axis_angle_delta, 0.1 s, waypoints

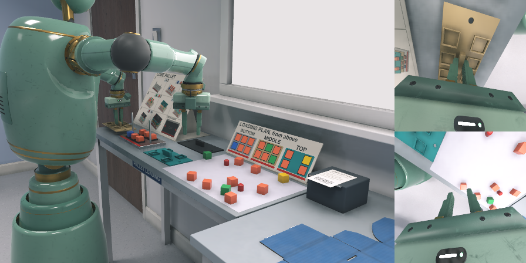R 339 -425 152, 0 1 -100, 77 -64 -1, 31. L 377 266 45, 1 0 -100, -100 3 -1, 11. Base. Camera -283 -1366 441, 55 80 -25, 83 -56 0

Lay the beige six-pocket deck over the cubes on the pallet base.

right position: 0.0 0.0 0.1
left position: -0.1 -0.2 2.1; rotation: 0.12 0.98 0.15 0.1; gripper: 0.0
base: 0.0 0.1 0.0
